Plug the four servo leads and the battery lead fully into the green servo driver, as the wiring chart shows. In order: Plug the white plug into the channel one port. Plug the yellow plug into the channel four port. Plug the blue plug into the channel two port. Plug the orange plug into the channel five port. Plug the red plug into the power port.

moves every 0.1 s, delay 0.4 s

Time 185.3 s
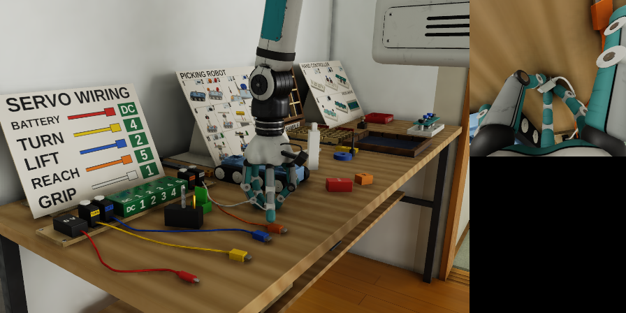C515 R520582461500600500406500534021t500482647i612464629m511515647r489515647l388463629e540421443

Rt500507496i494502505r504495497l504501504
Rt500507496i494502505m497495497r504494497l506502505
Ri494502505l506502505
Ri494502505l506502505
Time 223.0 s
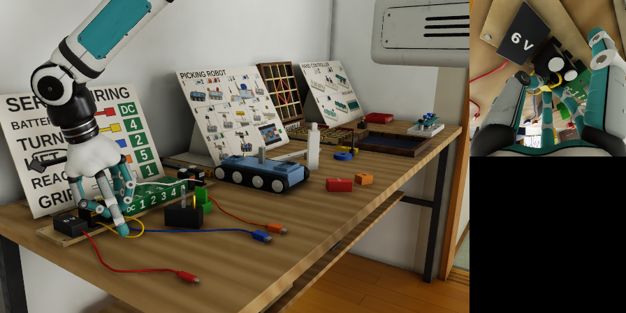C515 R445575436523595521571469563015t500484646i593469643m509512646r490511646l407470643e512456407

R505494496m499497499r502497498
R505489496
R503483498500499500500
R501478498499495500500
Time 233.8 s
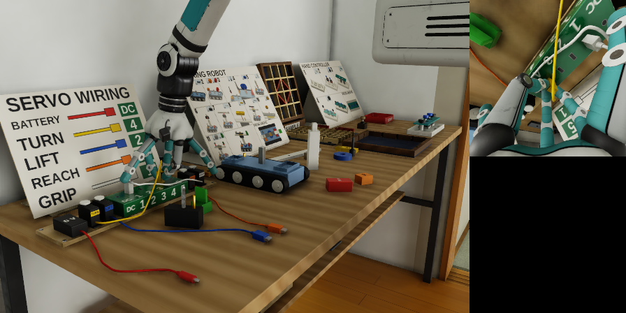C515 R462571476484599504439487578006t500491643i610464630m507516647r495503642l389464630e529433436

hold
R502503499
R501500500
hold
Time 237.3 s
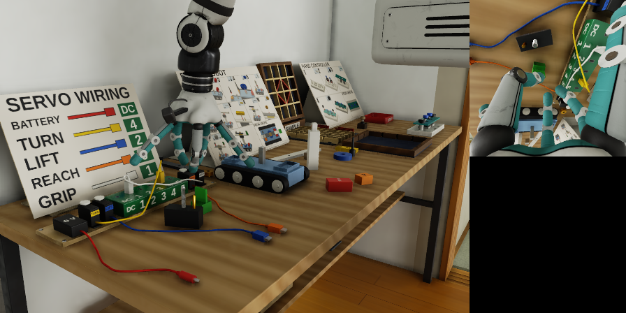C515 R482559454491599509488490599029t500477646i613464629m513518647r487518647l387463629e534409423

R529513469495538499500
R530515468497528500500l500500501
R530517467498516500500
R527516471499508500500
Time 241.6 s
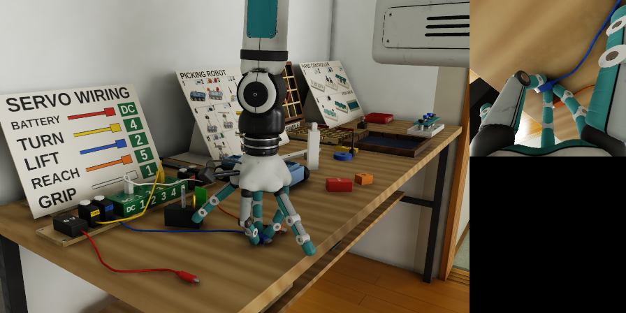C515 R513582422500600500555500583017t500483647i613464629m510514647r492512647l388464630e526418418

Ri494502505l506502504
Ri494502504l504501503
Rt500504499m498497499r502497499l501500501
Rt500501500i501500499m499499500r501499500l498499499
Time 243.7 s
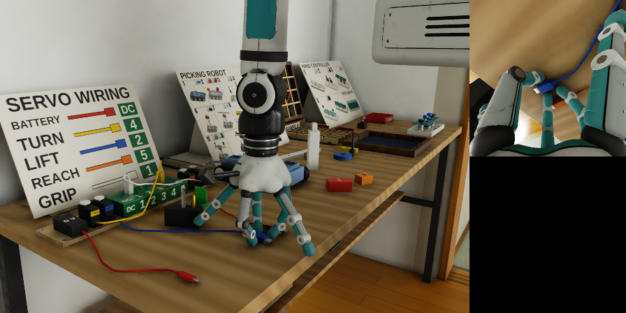C515 R513582422500600500555500583028t500478645i610465632m513518645r487518645l389464630e526419418

R501497500t500499502i494502504r498501502l506502504
R503498499i493502504l506502504
R504499497i496501503m501500500l507502504
R504500498t500498501i498501501m502502501r499502501l507502504
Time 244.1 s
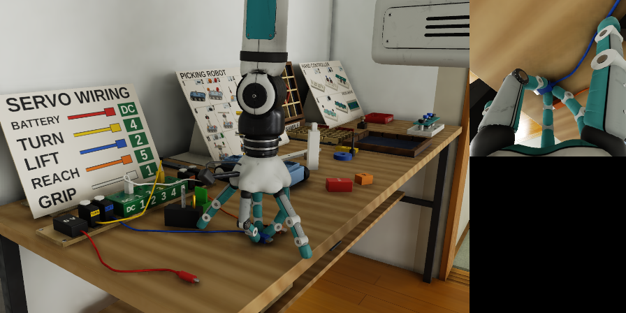C515 R513582422500600500555500583014t500486641i604466637m509513642r492512642l395466635e526419418

R502501499i501500499m502502502l502501501
Ri505498496m500501501l497499498
Rt500495502i516495488m502503502r497504502l483494488
Ri515495488m502504502l485495489
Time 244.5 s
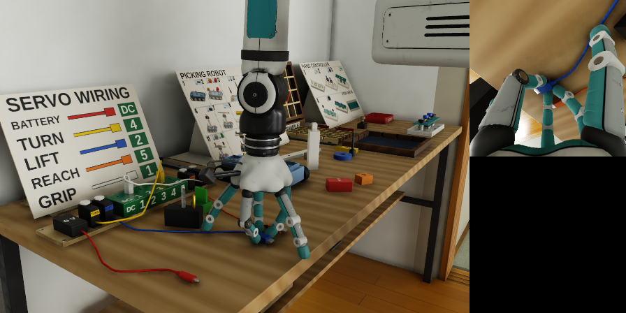C515 R514582422500600500555500583018t500484644i596469642m510514644r490514644l402468641e526418417

Ri512496490m503504502l486496489
Rt500499501m501501501r499501501
Rt500503501m498498501r502497501l496499497
hold
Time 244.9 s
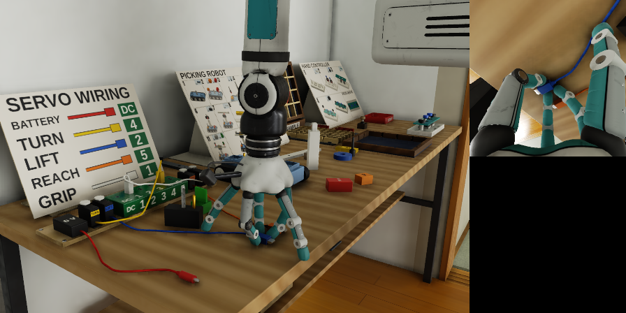C515 R514582422500600500555500583022t500481645i601467639m511515645r489516645l401468640e526418417

Rt500504500m498497500
Rt500505500m497496500r503496500
Rt500505500m497496500r503496500
Rt500502500r503496500
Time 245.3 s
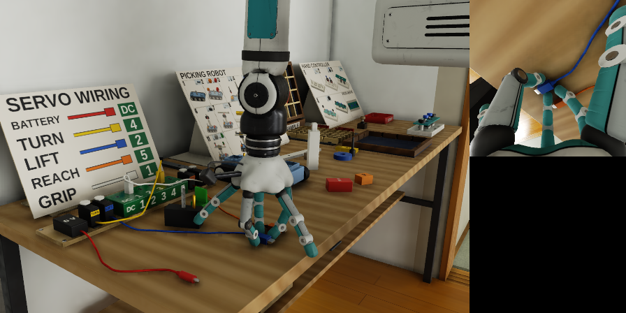C515 R514582422500600500555500583025t500479646i613463629m512517646r488517646l387464629e526418417

Rm499498499r501499499
Rt500505497i497501503m497496497r502496497l502500502
Rt500506496i494502505r503496497l506502505
Rt500507497m497495498l507502506
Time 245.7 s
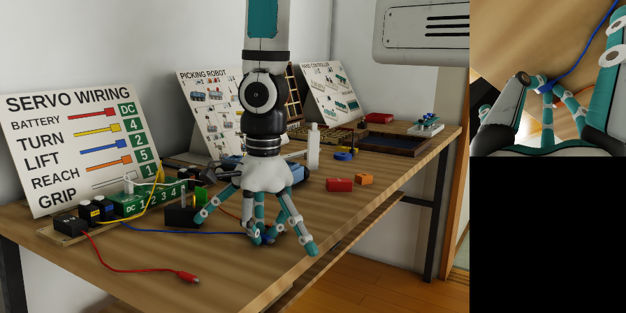C515 R514582422500600500556500583018t500484647i613463629m510514647r490514647l387464629e526418417

R502501500i494502505l506502505
Ri494502505m498495498l506502505
Rt500506497i494502505l506502505
Ri494502504r502496498l506502505
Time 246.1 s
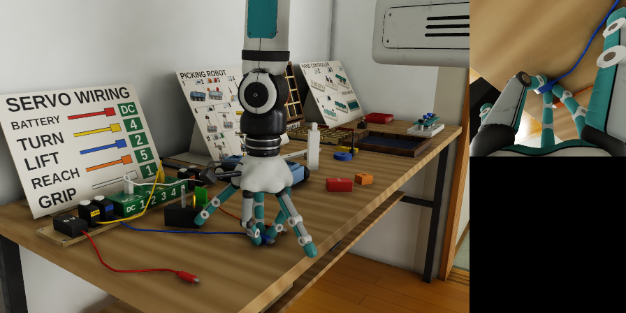C515 R514582422500600500555500583015t500485646i609464632m509513646r491512646l391464632e526418417

Rt500504498m499497498r501497499l503501502
Rt500501499i501500499m499499499r501499499l499500499
Rt500499500i504499497m500501500r500501500l496499497
hold
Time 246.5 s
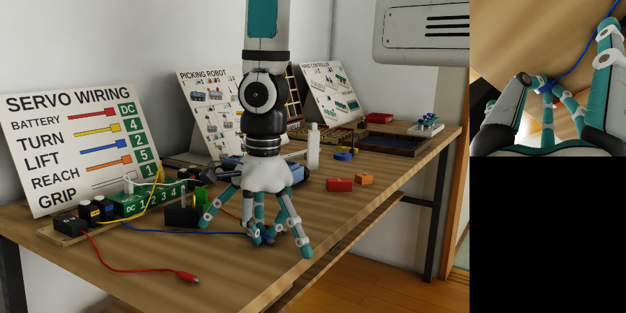C515 R514582422500600500555500583015t500485647i603467637m509513647r491513646l397467638e526418417

Rt500499500m501501500r499501500
Rt500498500m501501500r499501500
Rt500496500m503503500r497503500
Rt500492500i503499498m505506500r495506500l497499498
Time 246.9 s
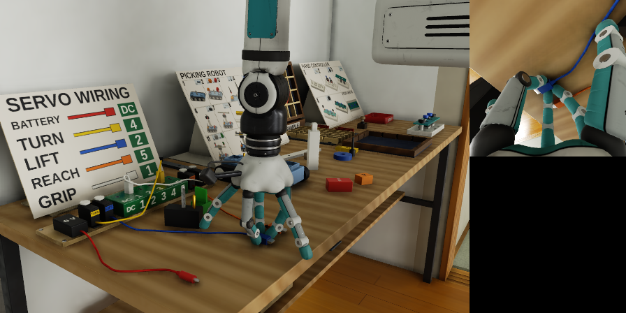C515 R514582422500600500555500583016t500484646i602467637m509513646r491513646l397467638e526418417

Rt500491501i505498496m505507501r494507501l495498495
Rt500492501i506498495m505506501r494507501l494498495
Ri506498495m504505501l496499497
Rt500498501i505498496m502502501r498502501l494498494
Rt500504499i502499498m498497499r502497499l496499496
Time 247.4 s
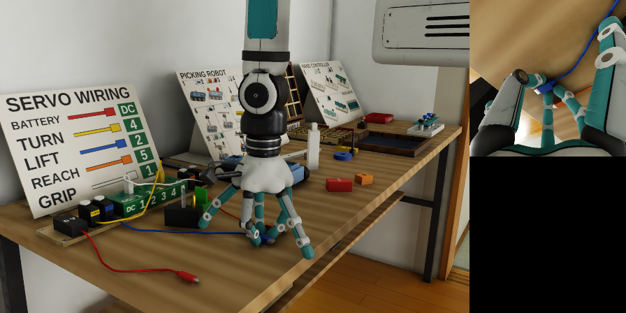C515 R514582422500600500555500583024t500480645i605466635m512516646r489516646l394466635e526418417

Rt500512495i496501504m493491496r507491496l501500500
Rt500520489i494502505m489485491r511485491l506502505
Rt500517490i494502505m490486491r510486491l506502505
Rt500508496i494502505m495493496r505493496l506502505
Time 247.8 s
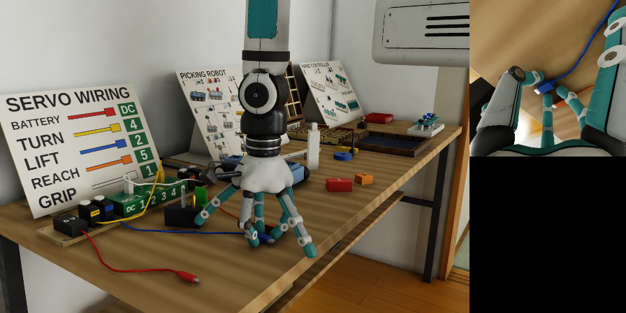C515 R514582422500600500555500583033t500476646i612463629m514520646r485520646l390464631e526418417

R501498500t500501500i494502505m501498500r498499501l506502505
R501497500t500497502i494502504m505501503r496502503l506502504
R502497499i494502504m505501502r496502502l506502504
R504498498t500498501i495502503m504501502r496501502l507502504
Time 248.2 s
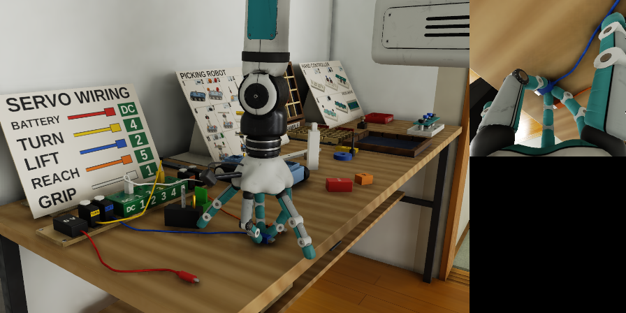C515 R514582422500600500555500583013t500486642i606465635m507513642r493513642l394466635e526419417

R504499498t500498501i496501502m501502501r499501501l506502504
R503501499t500498502i498501501m500503501r499502501l501500501
Rt500495503i512496491m502504502r499504502l485495489
R501501500t500496502i513496491l483494487
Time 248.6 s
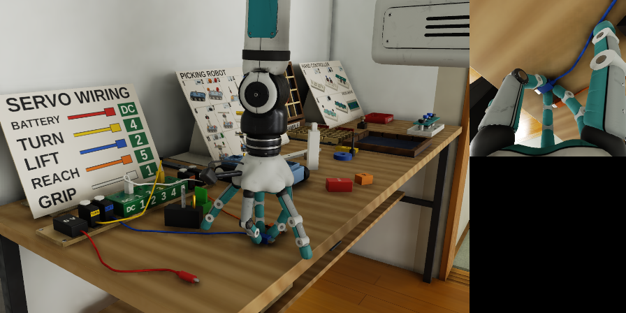C515 R514582422500600500555500583019t500483644i600467639m510513644r490514644l400468639e526418417

Ri512496491l488496491
Rt500497501i507498494m502502501r498503501l494498495
Rt500497501m502503501
Rt500502501i503499497m499499501r501499501
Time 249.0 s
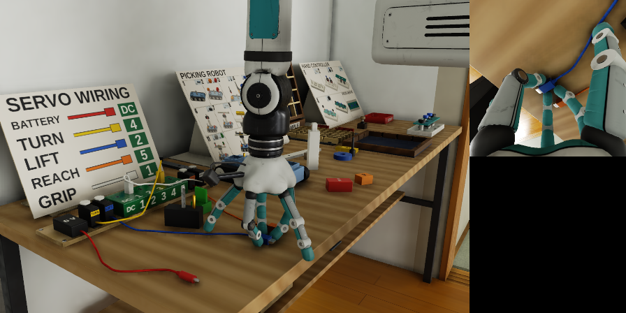C515 R515582421500600500555500583024t500480646i602467638m512516646r488516646l397467637e526418417

Rt500503501m498497501r502497501
Rt500504501
Rt500505500m497496500r503496500
Rt500505500m496496500r504495500
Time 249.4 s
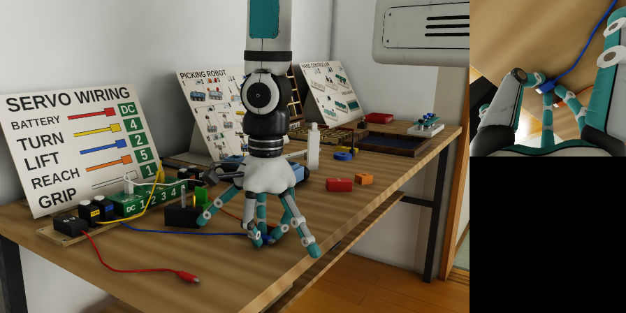C515 R515582421500600500556500583026t500479646i611464630m512517646r488517646l388463630e526418417

Rt500506500m497496500
Rt500501499m499499499r501499499
Rt500505497i498501502m498497497r502497497l501500501
Rt500506496i495502505m497495496r503495496l504501504
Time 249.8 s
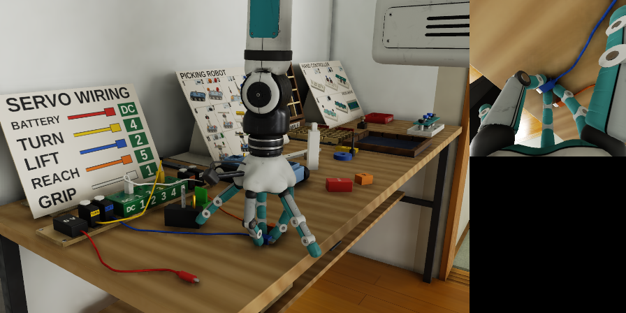C515 R515582421500600500555500583019t500483647i613463629m510514647r490514647l387463629e526418417

Ri494502505l507502506
Ri494502505r502496498l507503506
Ri494502505l506502505
Ri494502505l506502505
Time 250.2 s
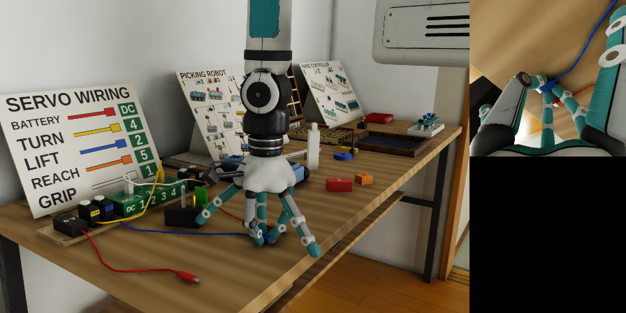C515 R515582421500600500556500583016t500484647i613463629m509513647r491513647l387463629e526418417

Ri494502504m498495498l506502504
Ri494502504l503501502
Ri495501503r501496499
Ri494502503l503501502
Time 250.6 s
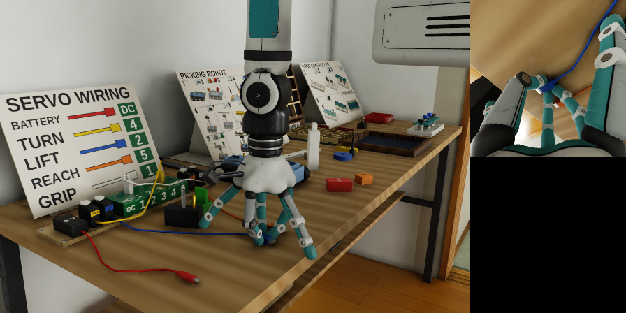C515 R515582421500600500555500583015t500485647i606466635m509513646r492513646l395466636e526418417

R501500500
R500493500
R496484501
R489476503501501499500
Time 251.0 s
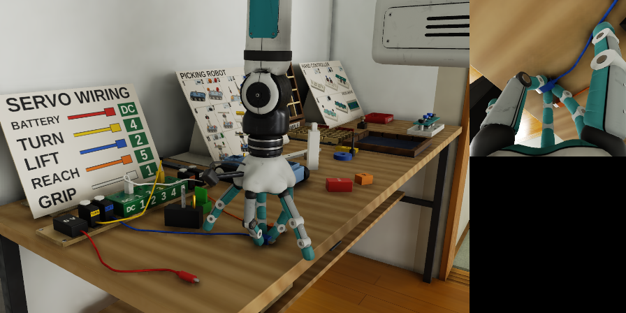C515 R515582421500600500555500583014t500485647i599468640m509513646r492512646l399467639e526418417

R481473504502502498500t500506497i499500501m499494498
R470470506504503498500
R462467507504504498500
R455470508504505497500
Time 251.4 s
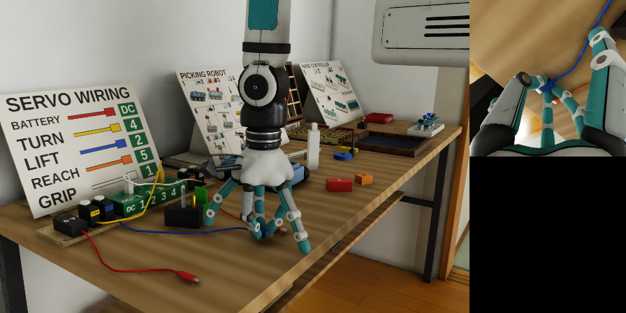C515 R514579421500600500556500583014t500485647i594470642m509513647r492512646l402468641e527415417

R450477509504505496500
R446486510505505496500
R443492511505504497500
R442494511504504497500
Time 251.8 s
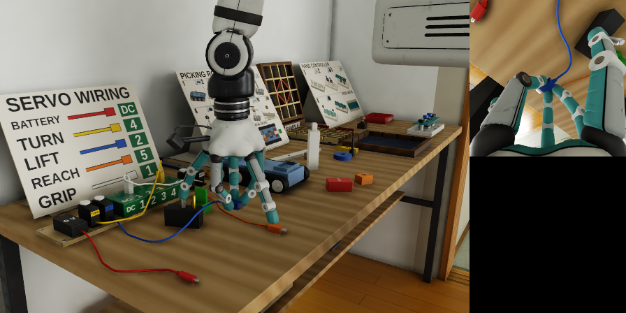C515 R499565424504600505560494580014t500485647i593470643m509512647r492512646l403468641e531407411

R443494511504505497500m499495497r499496498
R444495511504505497500
R445496510505504498500
R455504508505504497500
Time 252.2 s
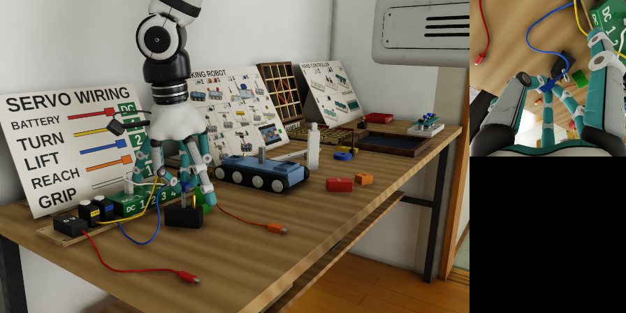C515 R476560429510599511564485575015t500484647i593470643m509512647r492512647l403468641e527412408

R467516506505505496500
R480523504505505497500
R490523502504505498500
R496514501503503499500
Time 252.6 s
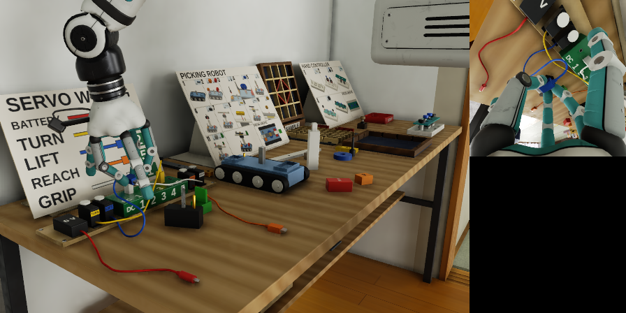C515 R454558433515598515568478570015t500484647i593470643m509512646r491512646l403468641e518427407

R500505500
hold
hold
R501502500500499500500
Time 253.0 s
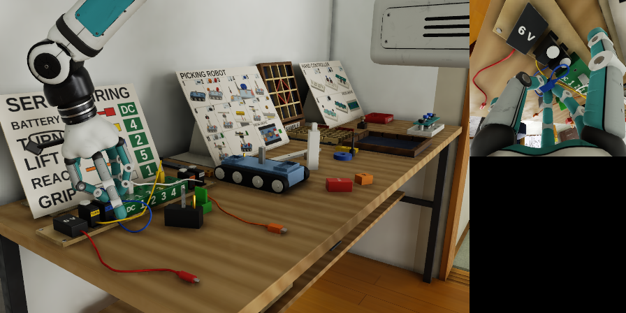C515 R444567435523595520572469562015t500484647i593470643m509512646r491512646l403468641e513448406

R500505500499497500500
R501507500499497499500
R501506500499498499500
R502505500
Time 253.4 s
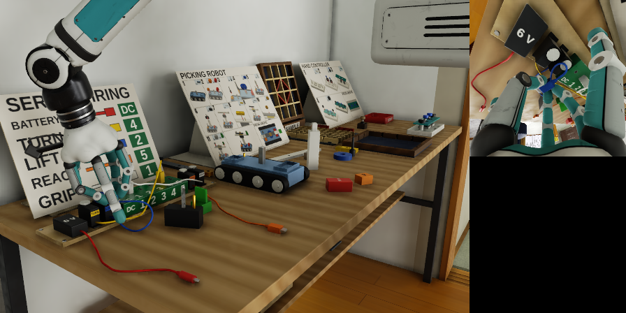C515 R444568435523595521572469562015t500484647i593470643m509512646r491512646l403468641e512450406

R503505500500499500500
R503504501m501495499r499496499
R502504501
R502503501
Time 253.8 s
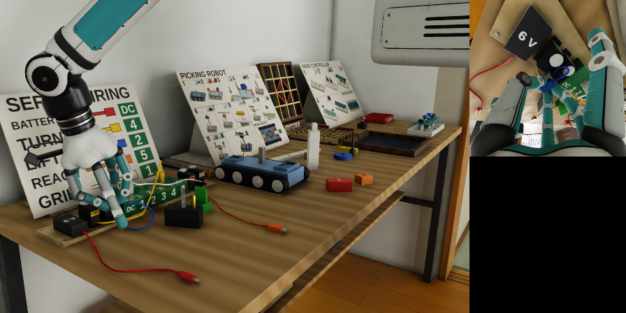C515 R444571435524595521569469565015t500484647i593470643m509512646r491512646l403468641e512454406

R502503501m497496498r504496498
R502502501
R502502501
R502502501
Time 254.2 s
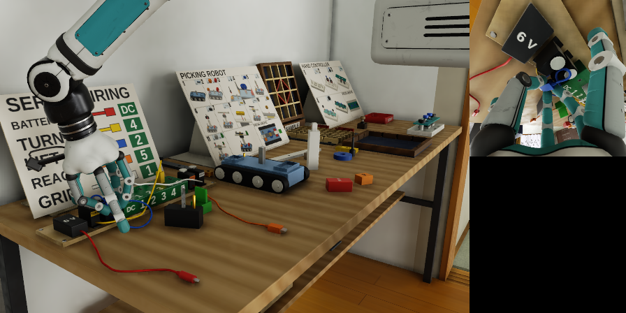C515 R444573436524595521569469566015t500484647i593470643m510512647r490512647l403468641e512456406

R501502501
R501500501
hold
hold
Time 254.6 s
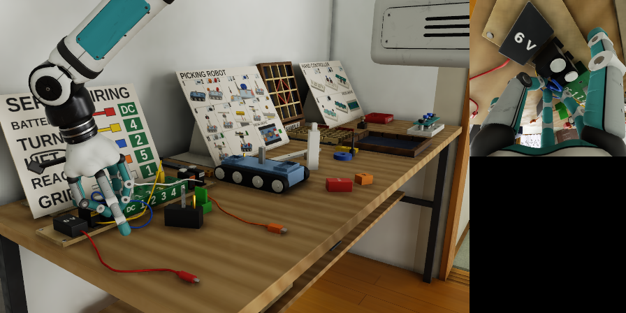C515 R444575436524595521569468565011t500486646i593470643m509513647r493509645l403468641e512457406

Rt500503499i502499499m498496498r500501500l500500499
Ri504499498l499500499
R503497498i504499497
R505494496i504499498
R505488496
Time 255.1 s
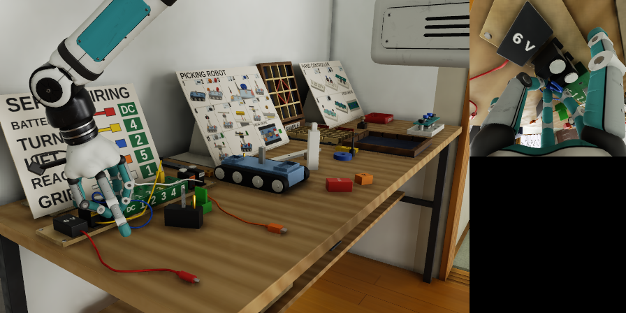C515 R444575436524595521569468565011t500486646i593470643m508513647r493509645l403468641e512458407

R503481497
R500470497500498501500
R497462496499495501500t500504498m498495498r501499500
R492460494498488501500
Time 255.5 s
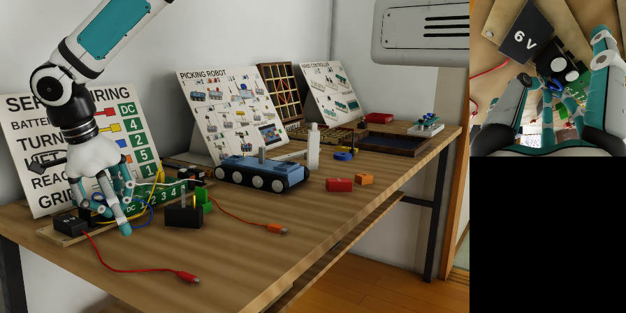C515 R445574436523595521569469565012t500486646i597469641m508513647r493510645l402468641e512455406

R489466493496479501500
R490479493493468501500m497495497r501499499l501500500
R493492495491460500500t500505498i499500500m497494497r501498499l502500501
R494498496491456500500i498500501l503501502
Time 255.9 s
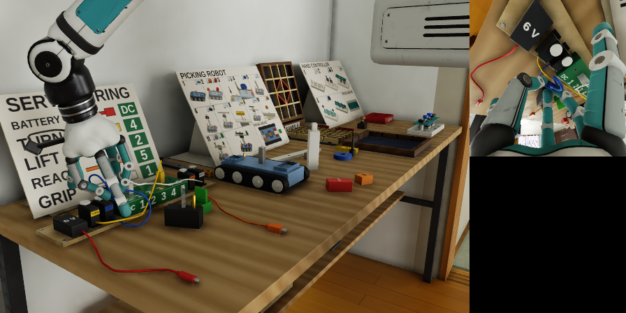C515 R444563434522595521567470568012t500486646i599468640m509513647r493510645l402468640e513444405

R494498497491455501500t500505497i498501501l503501502
R494499497491456502500i497501502
R494499497491457501500
R494500496491458501500
